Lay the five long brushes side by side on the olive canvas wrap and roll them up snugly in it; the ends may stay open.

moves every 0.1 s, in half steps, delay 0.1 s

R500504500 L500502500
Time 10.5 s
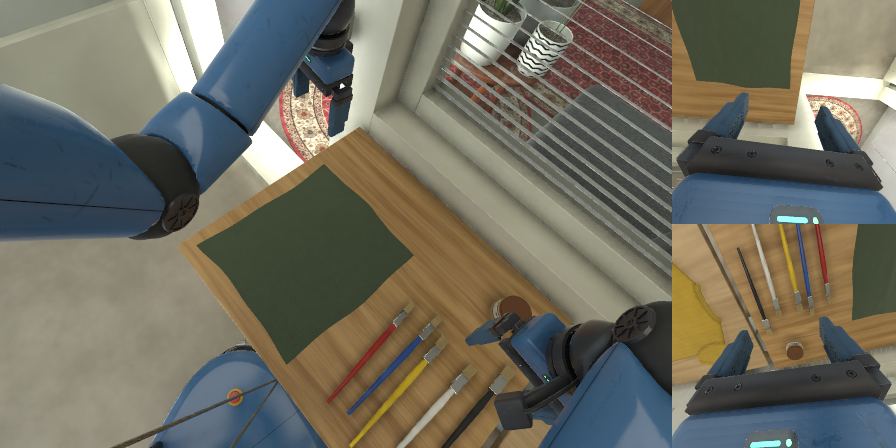C563 R562610256500600500442500582094e516581196 L503607362500600500443500582094e460576296

B500502500
R500540500 B498509502
B497517503
B495525505
B494533506
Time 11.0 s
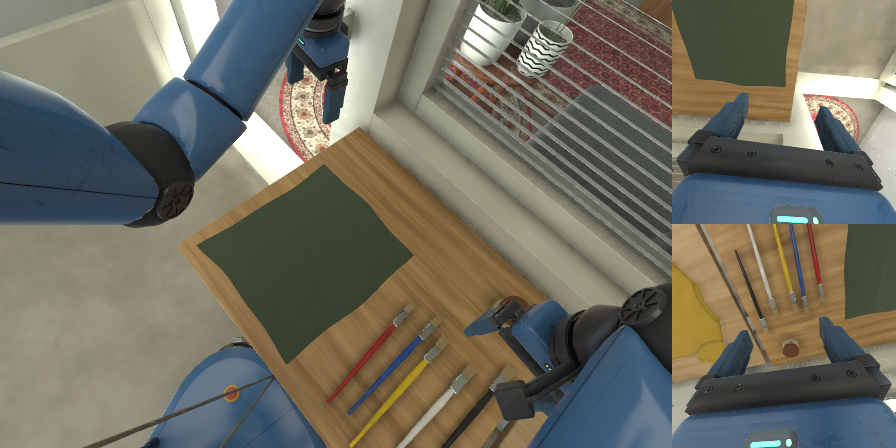C563 R560610260500600501442499581094e514581200 L499606365500600501442499582094e458575300

B493539508
B492543508
B491546509
L501540498 B491548509
B491547509
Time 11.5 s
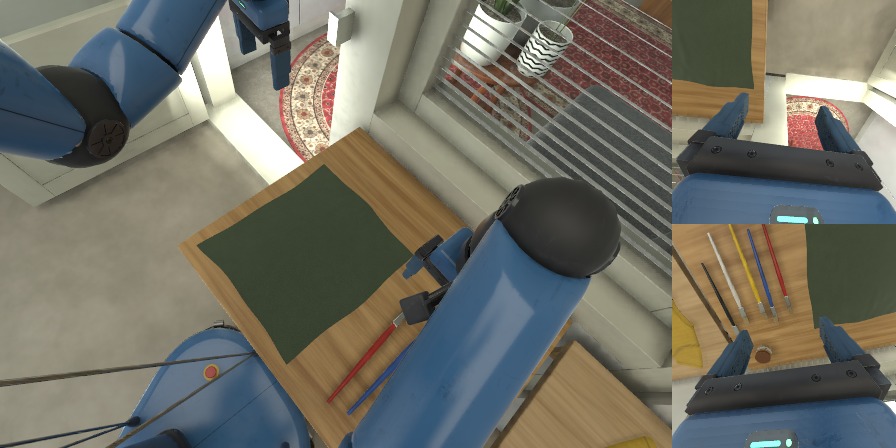C563 R540610281500600500439500580094e499581217 L477606384500600500439500580094e439575315

B491546509
B492543508
B493538507
R501540498 B494531506
B496524505
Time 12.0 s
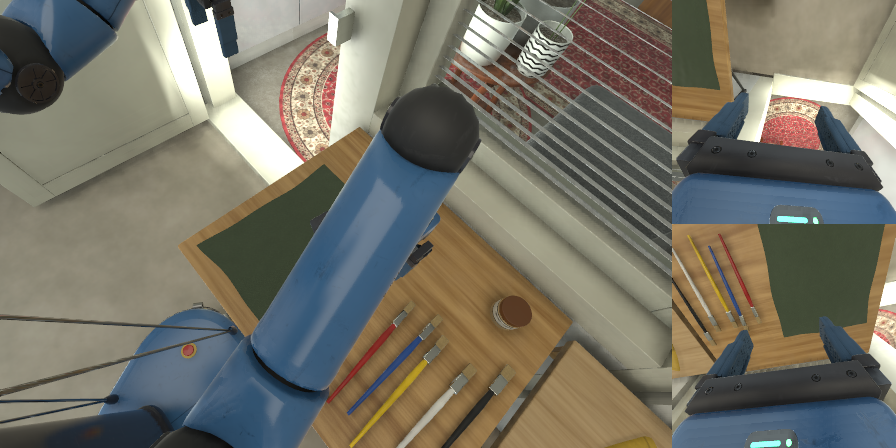C563 R520610300500600500437500578094e481581235 L454607401500600500437500578094e418575332

B497516503
B499508502
hold
hold
hold
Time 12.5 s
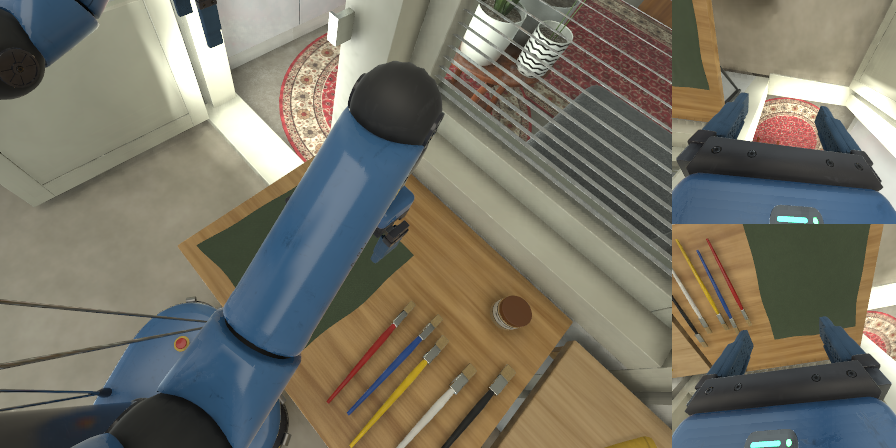C563 R516610305500600500436500577094e475581241 L448606405500600500436500577094e411575337

hold
hold
R497502501 L497504501
Re507496509 Le505494509
Re504508506 Le504508506
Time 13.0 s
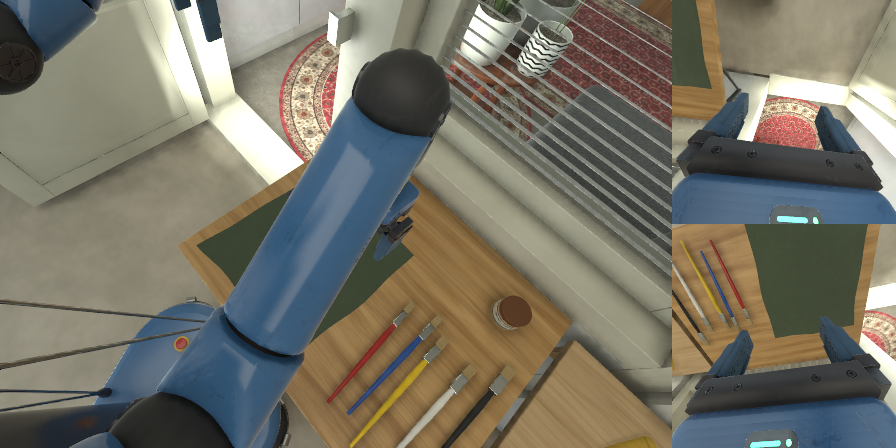C563 R516605305500600501436500577094e475579242 L448601405500600500436500577094e411574337

Re502522505 Le502520505
Re504518506 Le504518506
Re504518506 Le502516505
Re504518506 Le502516505
Re502518505 Le502516505
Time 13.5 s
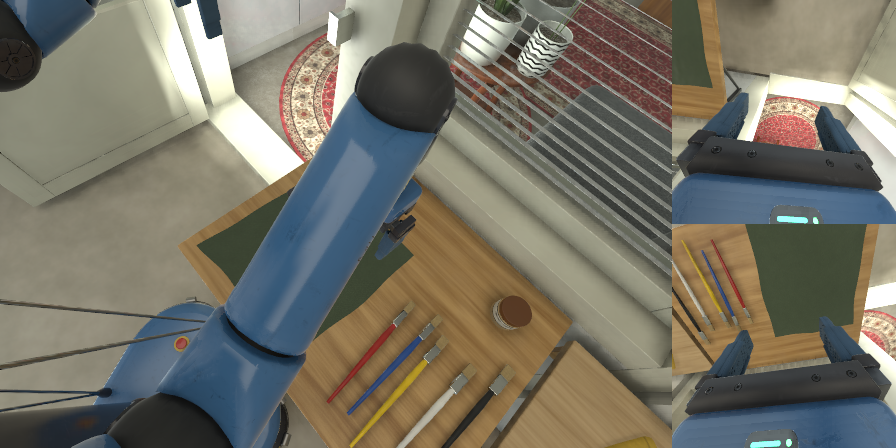C563 R516605305500600500436500577094e475578242 L448602405500600500436500577094e411573338

R500506500501500498496 L500506500501502498500
R502524501506500491500e494504493 L502522501505508493500e495504496
R504564500507500488491 L504562501508514490500
R504584495506500490500 L500586494507522492500
R505578493506498491494 L498578488506528496497
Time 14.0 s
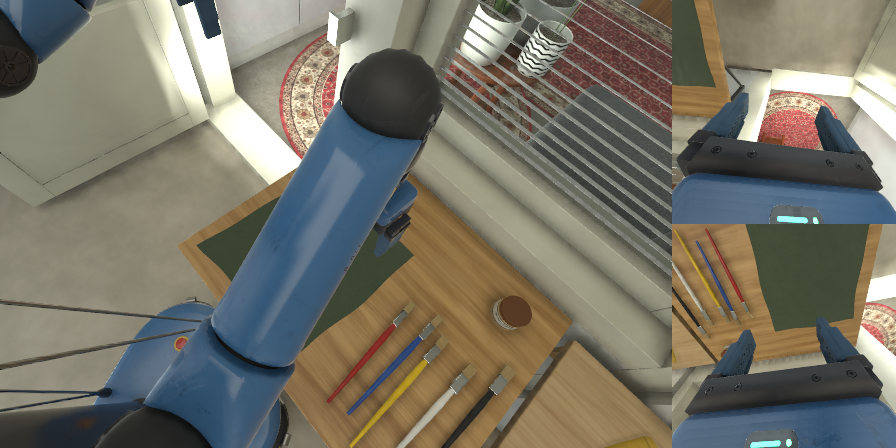C563 R517606305507600505436501577085e474579240 L449602405505600504443500582094e410574336

R507580488504498495500 L495580479503532499500
R508578484503498497495 L496578471504534501494
R508576480501498496500 L499576465504536501504
R509574478501498496495 L498572461504538501490
R511574477501498498500 L498568463502536501497
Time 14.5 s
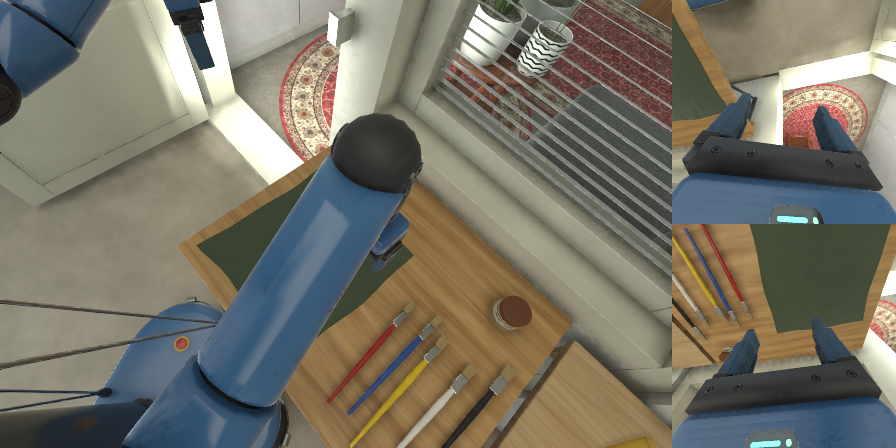C563 R519617301511599508435501576070e470581233 L448613398507600505472497596083e406578328

R511572477500496500496 L495564464502534501500
R510572476 L495562464502532501500
R510572474500498500494 L494560461501532503496
R512572470 L493560458499532502500
R512572468499498502495 L492560456499532502490
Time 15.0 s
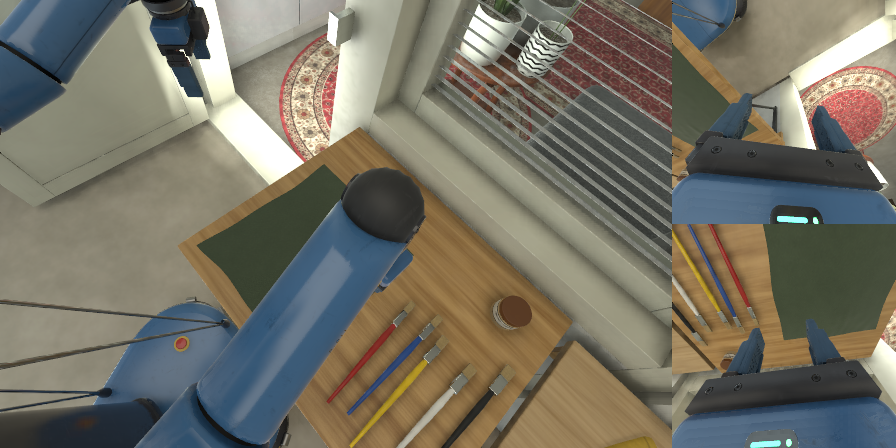C563 R522626294511599508433501574060e467582228 L447619387507600505504495600083e402581318

R513572466497496503500 L490560453499534502500
R515574463497498503495 L491558451499534504497
R515574463497498503500 L491558451500534504500
R512572464496498505495 L490556453500532504496
R513570462496498505500 L491556451499532504500
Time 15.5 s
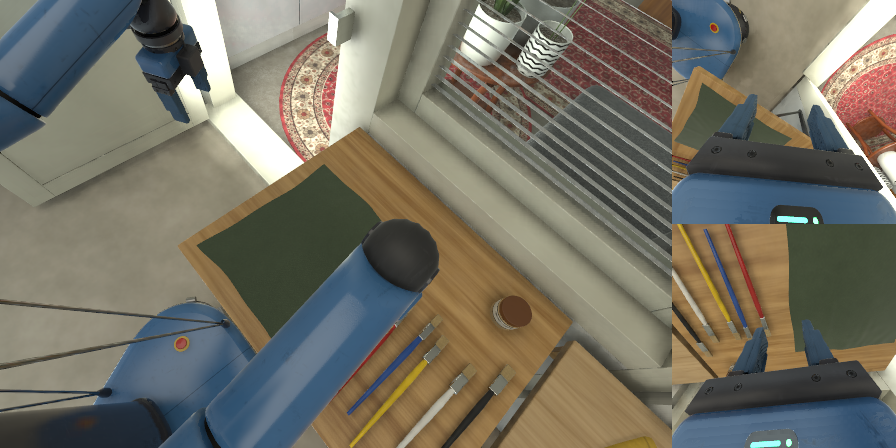C563 R526635284507600506431501573045e466583224 L444625374505600503536496593068e397583309

R513570462497498503496 L493554452499532504497
R512570464497498503500 L492554454499528504500
R511568466496498505496 L492554456499526502497
R511564468496498505500 L494552461499524502500
R509560471497498503500 L494550465499522504500
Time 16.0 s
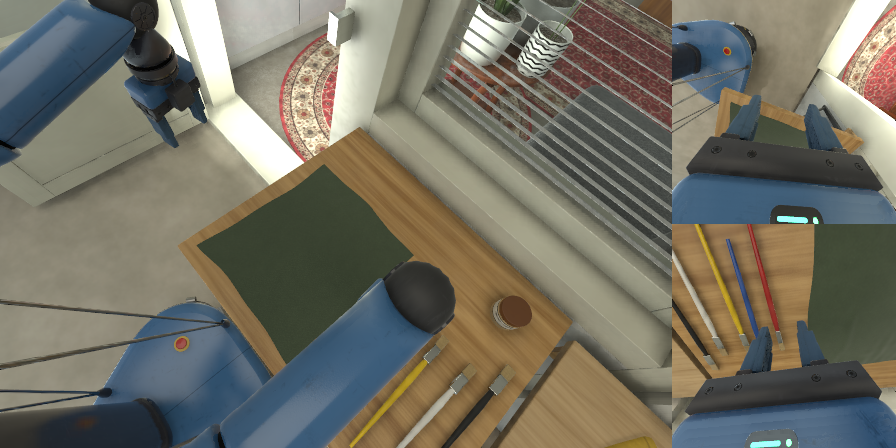C563 R529644274503600503430500571037e466583223 L442629361502600501560498580062e391583300

R506558474497498503500 L496548473499518502500
R504554478497498501497 L495548479499514502500
R503550486499500502507 L497544486499510502500
R503546493499500502500 L497542490499506502503
L498542495
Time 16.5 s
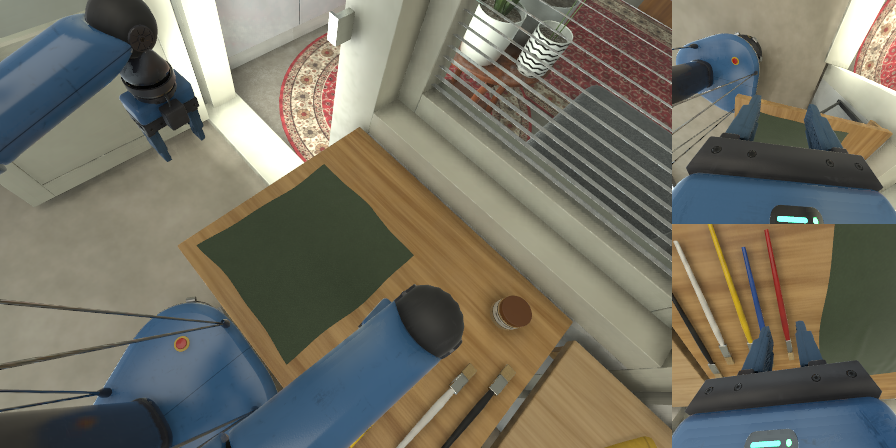C563 R530648269500600501429499570034e467583222 L441630355500600500571500571062e387583296

R501540498
L500540500
L500540500500500500495
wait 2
R500546500 L500538500500500500505
R500554500500500500503
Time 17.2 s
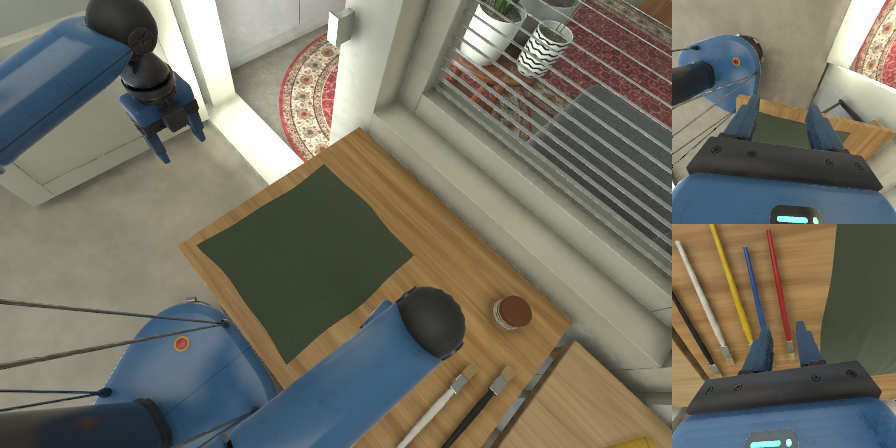C563 R531648268500600501429500570034e467583222 L441631355500600500571500570064e387583296

R500564500
R500574500500500500496
R500582500
R500584500500500500495
R501582498
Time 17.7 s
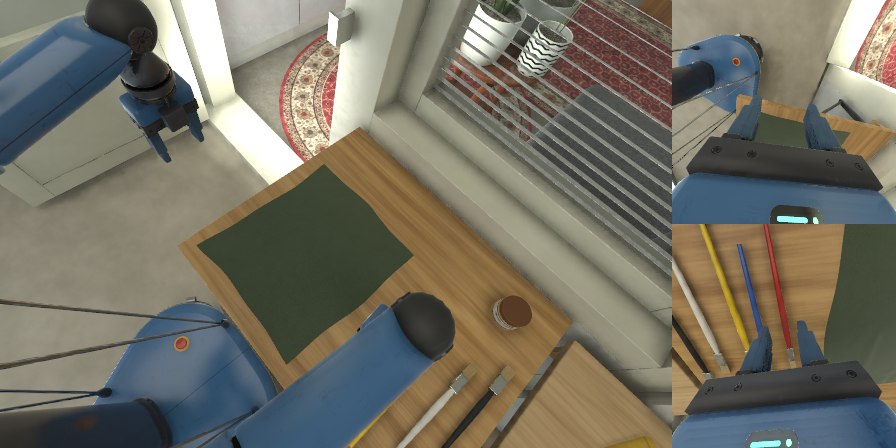C563 R531656268500600500429500570037e468583223 L441631355500600500571500570060e387583296

R500578496501502498500
R499568497
R500558500500500500500
R502548501
hold
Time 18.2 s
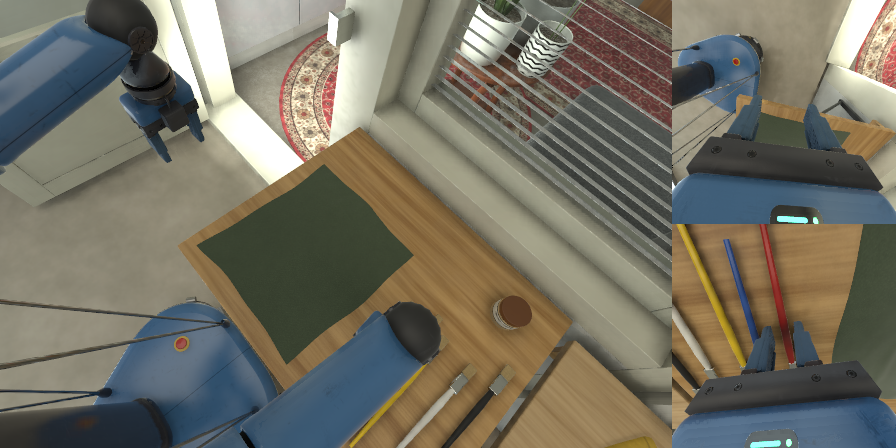C563 R531665268500600500429500571029e471582225 L441631355500600500571500570060e387583296

hold
R498540499
hold
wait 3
R498546499500500500497
R498552499
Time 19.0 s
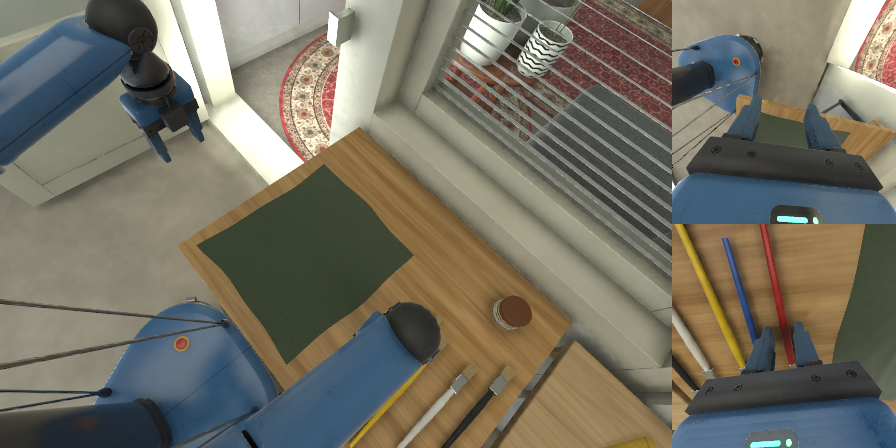C563 R531666268500600501429500571029e471582225 L441631355500600500571500570060e387583296

R500552500
R500548500
R500544500500500500497
hold
R500540500500500500497
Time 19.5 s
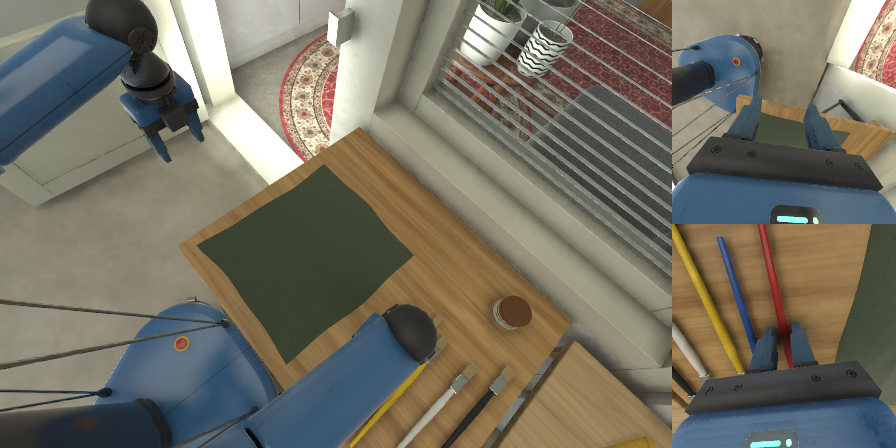C563 R531668268500600500429500571023e472582226 L441631355500600500571500570060e387583296

hold
R500540500500500500497
hold
R500538500500500500497
hold
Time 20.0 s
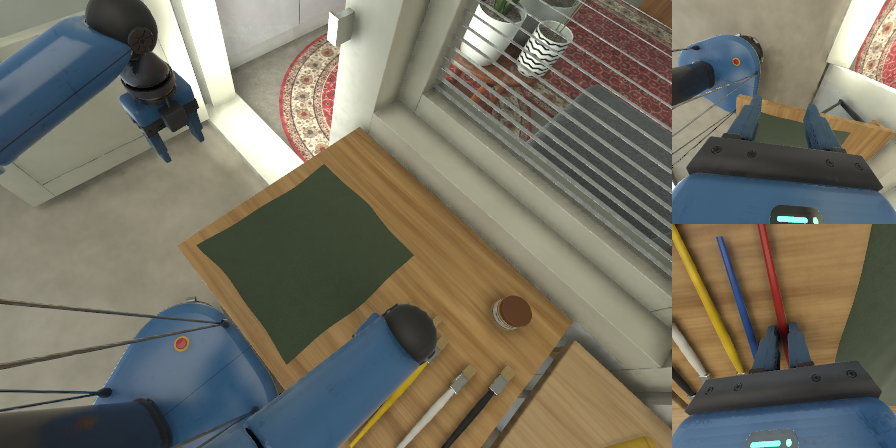C563 R530668268500600500429500571014e472582226 L441631355500600500571500570060e387583296

R498540499500500500497
hold
R500540500500500500497
R500540500
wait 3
R500534500
R500526500
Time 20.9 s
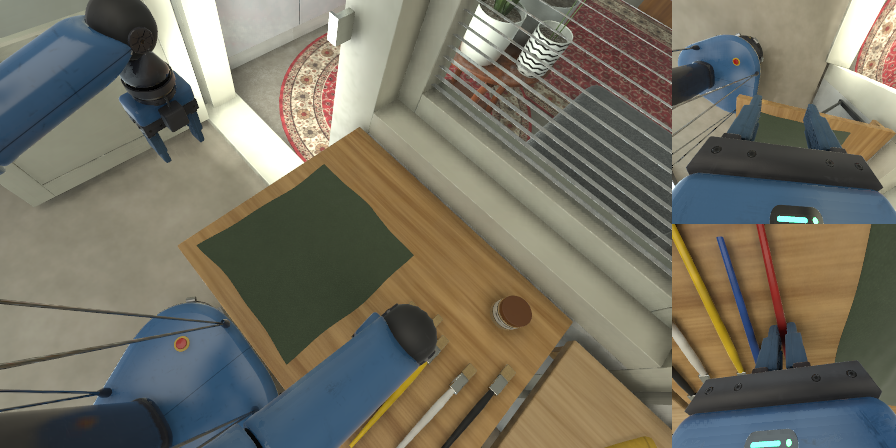C563 R530668268500600500429500571011e472582226 L441631355500600500571500570060e387583296

R497514501
R497506503500498500500 L500540500
R491502505500492500500
R486502509500486500500
R475506514500480500500
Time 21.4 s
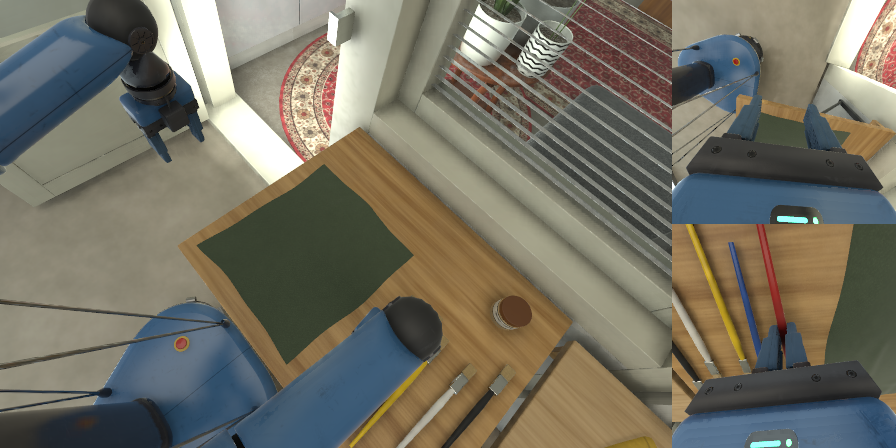C563 R529660269500600501426500568011e469583224 L441631355500600500571500570060e387583296

R469512518500474500500
R463524524500468500500
R455532527500466500500
R454536529500464500500
R455538527499462502500
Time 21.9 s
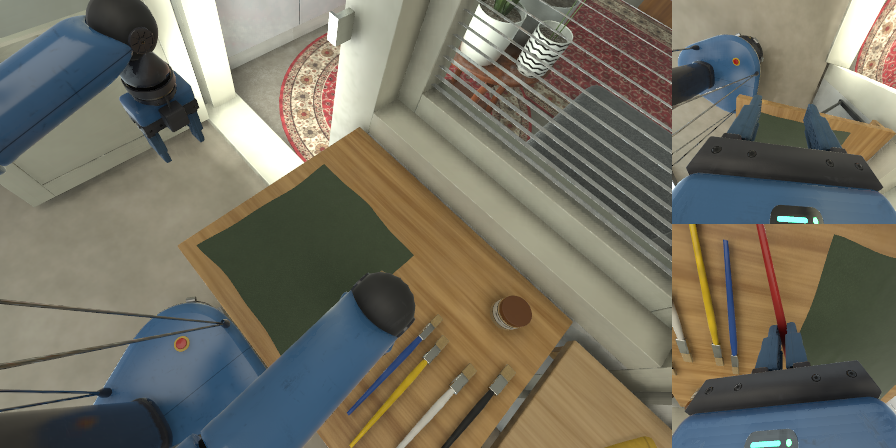C563 R519654275501600500411500545011e464583221 L441631355500600500571500570060e387583296

R453540527501462503500
R455540527502464501500
R455540527500464500500
R453540527500464500500
R453542527502464501500
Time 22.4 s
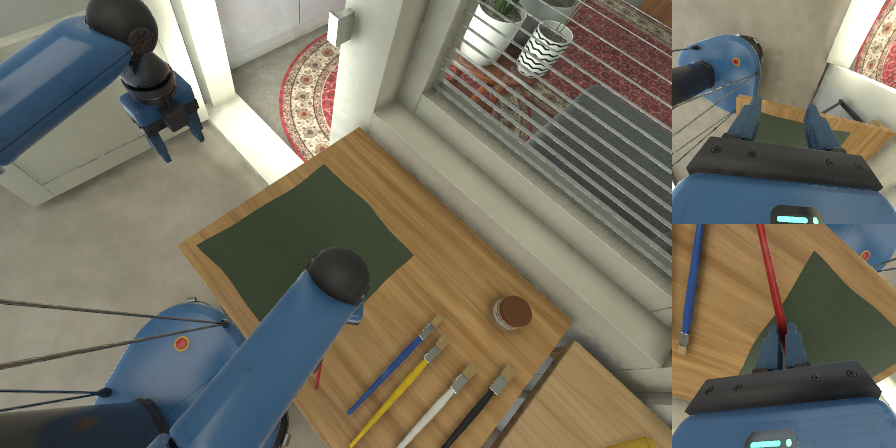C563 R507654282500600500401500511011e461583220 L441631355500600500571500570060e387583296

R453542527502462501500
R452542528499462502500
R452540528499464502500
R455540527500464500500
R456540526500464500500
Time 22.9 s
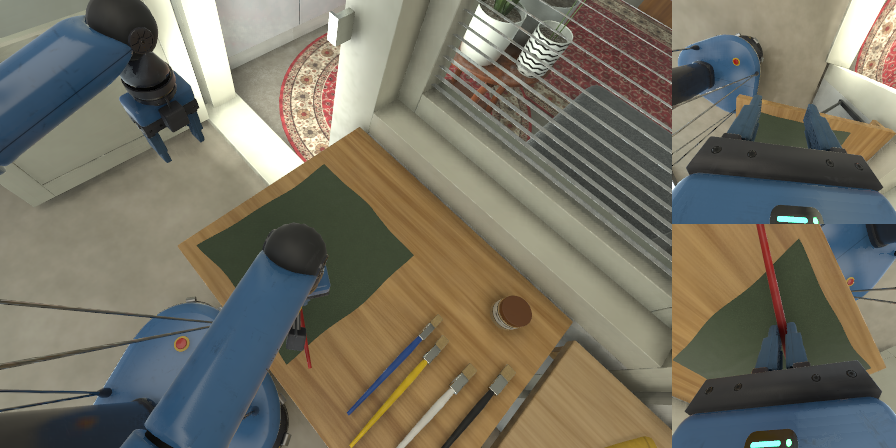C563 R494655290500600500403500475011e461583220 L441631355500600500571500570060e387583296

R453540527502464501500
R453542527502464501500
R458548524500466500500
R463554522499472502500
R472560517499478502500
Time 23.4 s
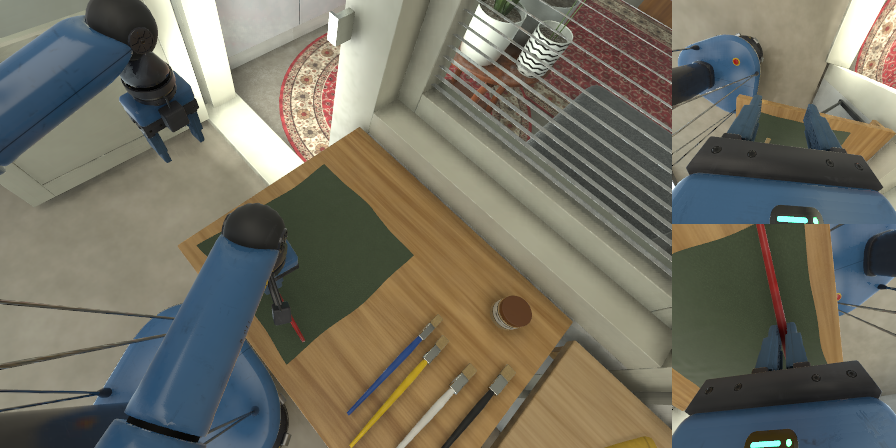C563 R482656297500600500417500445011e461583223 L441631355500600500571500570060e387583296

R480566512502484501500
R489570506502492501500
R495570502500496500500
R497566501
R500562500
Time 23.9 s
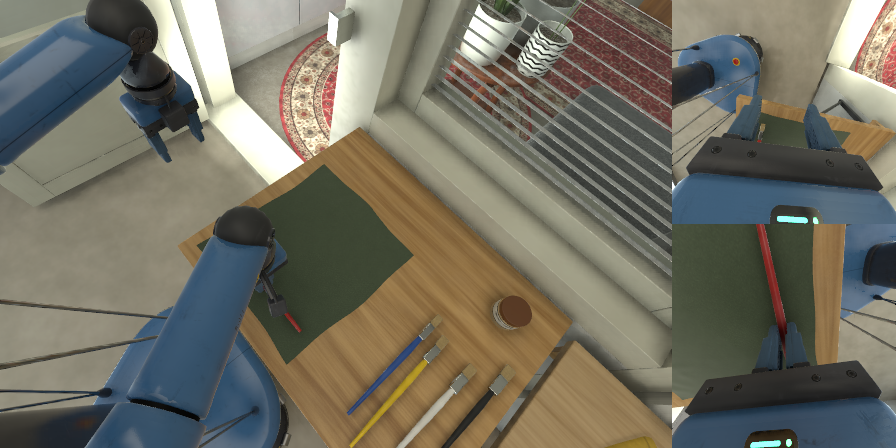C563 R478664299500600500423500436011e461583227 L441631355500600500571500570060e387583296

R502556501
R501550503
R500546500
R500542500
hold
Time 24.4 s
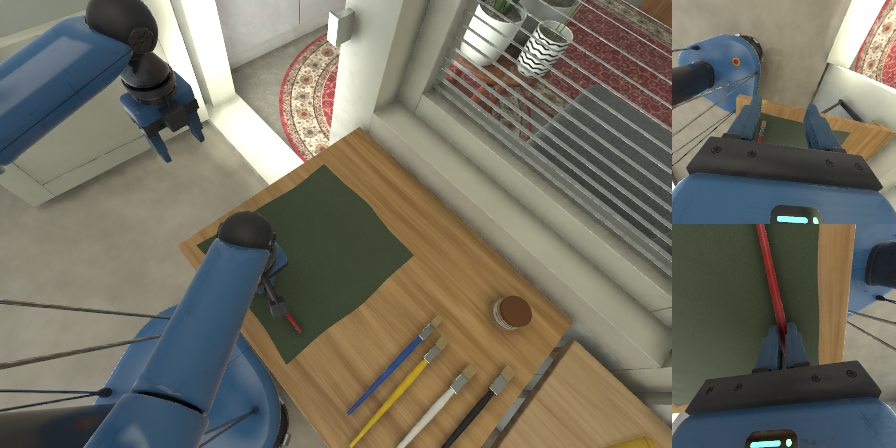C563 R479667300500600500423500436011e462583229 L441631355500600500571500570060e387583296

hold
R500538500500500500505
hold
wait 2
R500538500
R499532497
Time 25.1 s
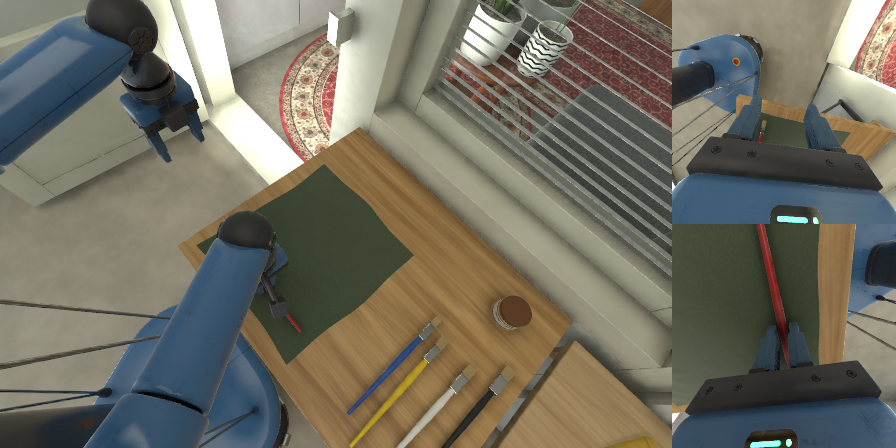C563 R479667300500600500423500436016e462583229 L441631355500600500571500570060e387583296

R499522497
R501514498
R503510499500502500500
R506508496500506500500
R514508492500510500504
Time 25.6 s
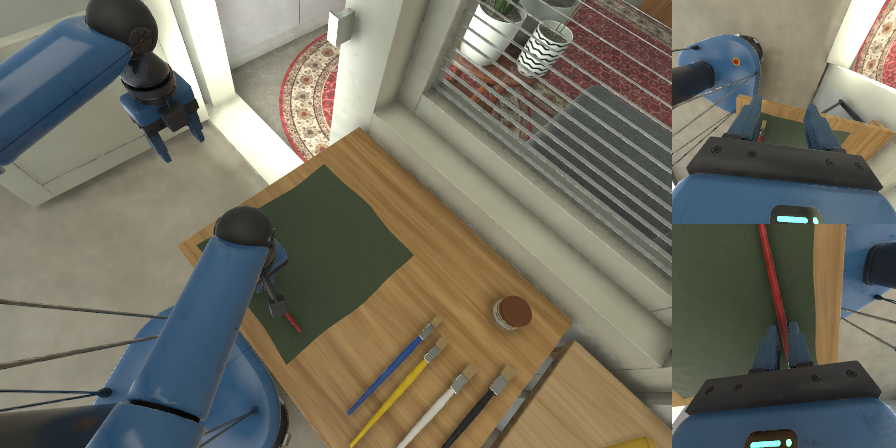C563 R479662299500600500423500437016e461583226 L441631355500600500571500570060e387583296

R525512486500516500500
R536518480500524500500
R544528474500532500500
R550536470500536500500
R555538470500538500500
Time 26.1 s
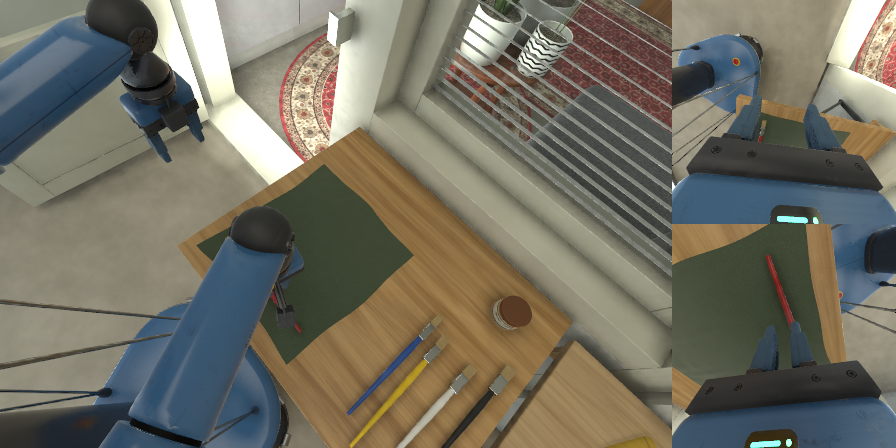C563 R486656295499600501412500453020e461583222 L441631355500600500571500570060e387583296

R557538469498538499500
R558540467498538499505
R556540468500538500504
R556540468500540500500
R556538468499540497505
